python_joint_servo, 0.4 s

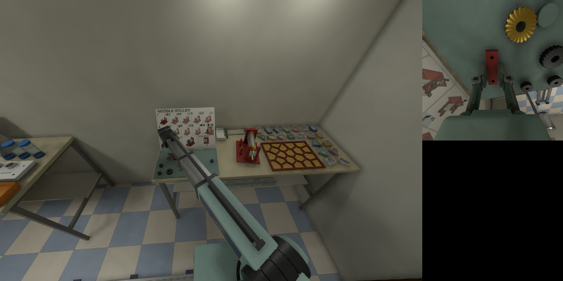R joints -32 87 147 146 0 -87 -44, 690 395 16, 0 0 -100, -97 25 0, 21. Torso joints 605. Base. Camera 37 165 791, 72 -5 -69, -6 -100 0
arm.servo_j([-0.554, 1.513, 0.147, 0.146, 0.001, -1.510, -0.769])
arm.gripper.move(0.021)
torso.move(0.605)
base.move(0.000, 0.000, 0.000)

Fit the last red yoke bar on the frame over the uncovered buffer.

arm.servo_j([-0.535, 1.582, 0.141, 0.140, 0.001, -1.579, -0.796])
arm.gripper.move(0.012)
